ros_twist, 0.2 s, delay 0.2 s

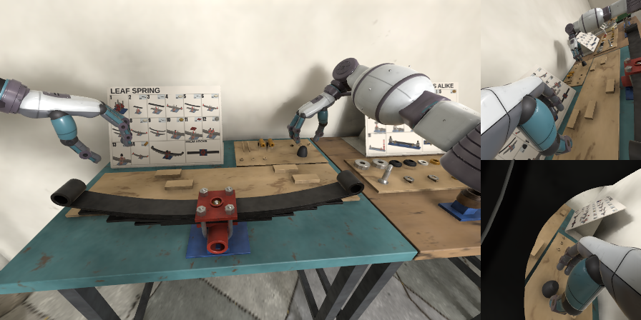R 919 -311 87, 0 0 -100, -1 100 1, 56, tips 21 20 153, 34 96 154, 9 96 154. L 719 298 169, 17 -20 -97, -63 73 -26, 57, tips 21 -19 153, 30 -97 155, 6 -96 155. Base. Head -4 31. Camera 272 -6 387, 85 -6 -52, -7 -100 0

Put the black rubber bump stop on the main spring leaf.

right_twist: {linear: {x: 0.003, y: 0.004, z: -0.017}, angular: {x: 0.00, y: 0.00, z: 0.00}}
right_gripper: {position: 0.056}
right_thumb: {thumb_x: 0.000, thumb_y: 0.000, thumb_z: 0.000}
right_index: {index_x: 0.000, index_y: 0.000, index_z: 0.000}
right_middle: {middle_x: 0.000, middle_y: 0.000, middle_z: 0.000}
left_twist: {linear: {x: 0.000, y: 0.000, z: 0.000}, angular: {x: 0.00, y: 0.00, z: 0.00}}
left_gripper: {position: 0.057}
left_thumb: {thumb_x: 0.000, thumb_y: 0.000, thumb_z: 0.000}
left_index: {index_x: 0.000, index_y: 0.000, index_z: 0.000}
left_middle: {middle_x: 0.000, middle_y: 0.000, middle_z: 0.000}
cmd_vel: {linear: {x: 0.000, y: 0.000}, angular: {z: 0.00}}
head: {pan: 0.00, tilt: 0.00}
